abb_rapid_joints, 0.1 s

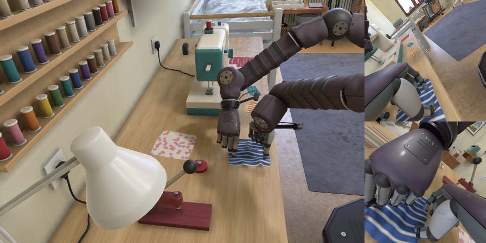R joints -14 68 -20 63 -136 -58 68, 701 26 15, 0 0 -100, -3 100 0, 24, tips 15 13 140, 15 69 140, 6 35 80, -9 32 70, -22 32 63. L joints 21 56 45 99 -33 36 -55, 594 22 14, 0 0 -100, -3 100 0, 19, tips 15 -15 139, 15 -62 139, 7 -35 77, -9 -32 68, -22 -32 61. Torso joints 462. Camera 677 841 674, 20 -81 -55, -98 -19 -8
T_ROB_R: MoveAbsJ [-13.7,68.3,-20.4,63.0,-136.3,-57.9,68.0], vmax, fine, tool0;
T_ROB_R: g_MoveTo 23.9;
T_ROB_R: Set_thumb [14.8,13.2,139.5];
T_ROB_R: Set_index [14.8,68.9,140.2];
T_ROB_R: Set_middle [6.3,35.2,79.9];
T_ROB_R: Set_ring [-8.8,32.4,70.4];
T_ROB_R: Set_little [-22.3,32.0,62.9];
T_ROB_L: MoveAbsJ [21.3,55.8,44.7,98.5,-33.4,36.2,-54.7], vmax, fine, tool0;
T_ROB_L: g_MoveTo 18.9;
T_ROB_L: Set_thumb [15.5,-15.0,139.2];
T_ROB_L: Set_index [15.2,-62.4,138.9];
T_ROB_L: Set_middle [6.9,-35.4,77.1];
T_ROB_L: Set_ring [-8.7,-32.3,67.5];
T_ROB_L: Set_little [-22.1,-31.7,60.9];
Set_torso [461.7];

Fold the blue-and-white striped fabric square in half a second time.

T_ROB_R: MoveAbsJ [-13.6,68.5,-20.4,63.0,-136.3,-57.8,68.0], vmax, fine, tool0;
T_ROB_R: g_MoveTo 17.6;
T_ROB_R: Set_thumb [14.8,18.2,139.5];
T_ROB_R: Set_index [14.8,64.9,140.3];
T_ROB_R: Set_middle [6.1,34.9,79.1];
T_ROB_R: Set_ring [-8.8,32.4,70.5];
T_ROB_R: Set_little [-22.3,32.0,63.0];
T_ROB_L: MoveAbsJ [21.4,56.1,44.6,98.4,-33.4,36.1,-54.9], vmax, fine, tool0;
T_ROB_L: g_MoveTo 9.9;
T_ROB_L: Set_thumb [15.3,-22.5,138.1];
T_ROB_L: Set_index [15.7,-57.0,137.8];
T_ROB_L: Set_middle [6.9,-35.4,73.3];
T_ROB_L: Set_ring [-8.8,-32.7,63.7];
T_ROB_L: Set_little [-22.1,-32.2,58.0];
